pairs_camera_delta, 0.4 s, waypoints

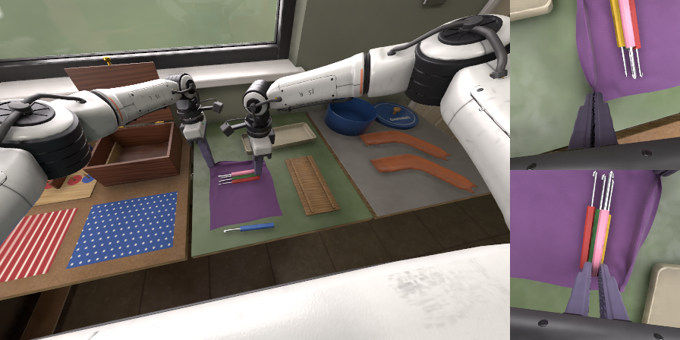R 8 -4 589, 0 61 79, -20 -77 60, 12. L -161 -26 618, 14 75 65, 15 64 -76, 2. Base. Head -10 52. Camera 495, 0 -62 -79

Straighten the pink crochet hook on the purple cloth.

R: position x=+1 y=+2 z=+3 rotation rx=+0.1 ry=-0.1 rz=+0.0 grip=-4 | L: grip=-2 | head pan=-0.1 tilt=+0.0
